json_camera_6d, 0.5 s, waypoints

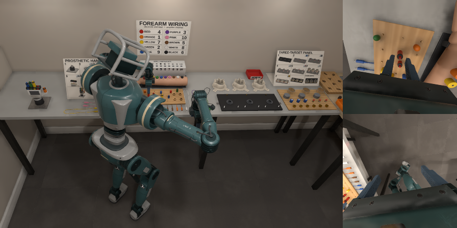R 143 48 1522, -6 71 70, 15 70 -69, 110. L -174 -182 1933, -6 71 70, -4 -71 71, 29. Base. Camera 2120, 6 -71 -71
{"right": {"position": [0.143, 0.048, 1.522], "rotation": [0.986, -0.065, 0.152, 0.153, 0.705, -0.693], "gripper": 0.110}, "left": {"position": [-0.174, -0.182, 1.933], "rotation": [-0.997, -0.014, -0.075, -0.043, -0.708, 0.705], "gripper": 0.029}, "base": [0.000, 0.000, 0.000]}

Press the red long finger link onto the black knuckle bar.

{"right": {"position": [0.143, 0.048, 1.522], "rotation": [0.986, -0.065, 0.152, 0.153, 0.704, -0.693], "gripper": 0.110}, "left": {"position": [-0.178, -0.154, 1.962], "rotation": [-0.997, -0.014, -0.076, -0.043, -0.708, 0.705], "gripper": 0.029}, "base": [0.000, 0.000, 0.000]}
